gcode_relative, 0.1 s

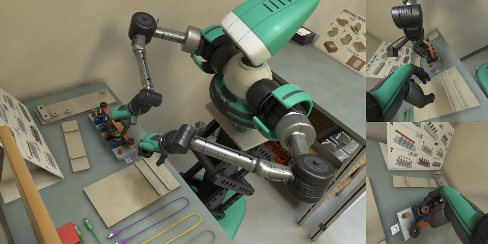R 488 -110 951, 1 1 -100, 69 -72 0, 16, tips 8 31 123, 25 60 125, 5 64 126, -10 41 58, -22 41 52. L 446 92 1012, 1 -1 -100, -28 96 -1, 34, tips 15 -23 124, 23 -71 125, 6 -71 125, -10 -40 66, -21 -39 60. Base. Camera 800 638 1801, -46 -57 -68, -85 50 16

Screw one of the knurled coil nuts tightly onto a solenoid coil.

T1 G91 G1 X0.0 Y0.0 Z0.0 A0.0 B0.0 C0.0 S21.0
T1 M100 (thumb) 0.3 -2.1 0.0
T1 M100 (index) -0.3 3.4 0.2
T1 M100 (middle) 0.0 2.2 -0.5
